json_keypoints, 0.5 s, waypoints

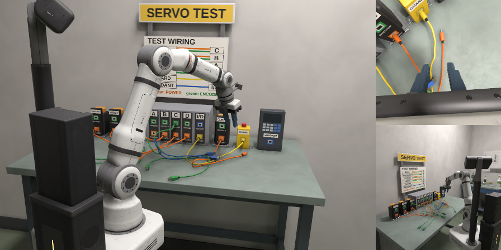R 641 -155 178, 36 -9 -93, -27 -96 -1, 32. Base. Camera -670 -654 557, 84 47 -27, 49 -87 2
{"arm": {"points": [597.2, -143.4, 289.7, 647.5, -129.6, 178.6, 633.7, -179.6, 178.2]}, "base": [0.0, 0.0, 0.000]}

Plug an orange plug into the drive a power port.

{"arm": {"points": [614.1, -155.4, 264.2, 671.7, -149.1, 156.4, 655.9, -194.9, 156.2]}}
